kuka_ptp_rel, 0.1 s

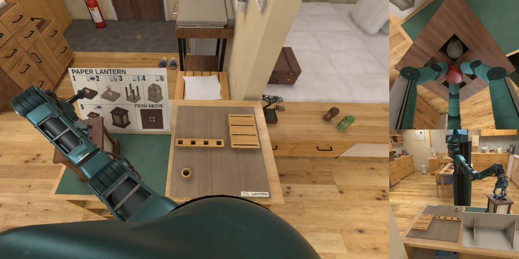R joints -74 48 76 -12 -85 -163, 266 553 220, -1 2 -100, -60 -80 -1, 25, tips 0 -20 152, 18 10 152, -19 11 152. Torso joints 685. Base. Camera 95 27 786, 52 22 -83, 39 -92 0

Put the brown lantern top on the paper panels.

PTP_REL {A1 -0.01, A2 -0.05, A3 0.16, A4 -0.01, A5 -0.09, A6 -0.01}
GRIP(29.3)
SET_thumb({thumb_x 0.0, thumb_y -1.6, thumb_z 0.0})
SET_index({index_x 1.0, index_y 0.3, index_z 0.1})
SET_middle({middle_x -1.0, middle_y 0.3, middle_z 0.1})
